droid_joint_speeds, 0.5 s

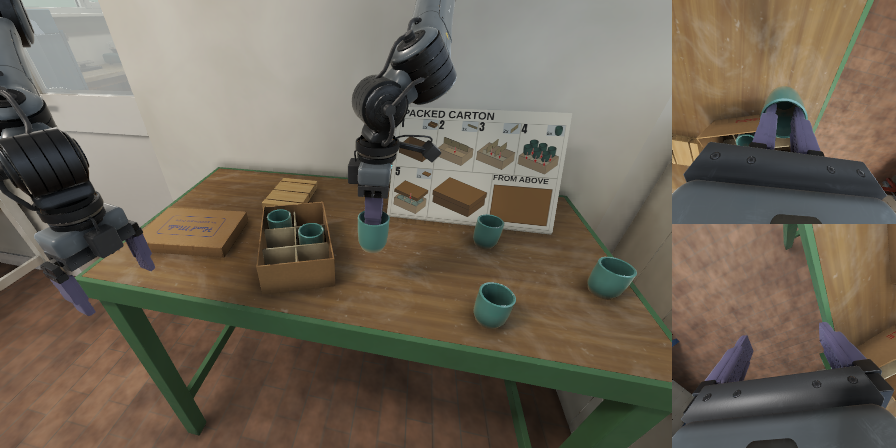R joints -26 13 -16 98 -12 -69 -16, 227 -199 132, 0 0 -100, -73 69 0, 94. L joints -5 41 -39 100 -52 -56 -24, 244 243 162, 0 1 -100, 87 -50 0, 23. Torso joints 786. Base. Camera 679 31 484, -78 25 -57, 32 95 -2

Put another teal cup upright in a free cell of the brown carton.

[0.00, 0.00, 0.00, 0.00, 0.00, 0.00, 0.00, 0.00, 0.01, -0.31, -0.36, 0.06, 0.27, -0.39, 0.04, 0.67, 0.000, 0.000, 0.000, 0.000]
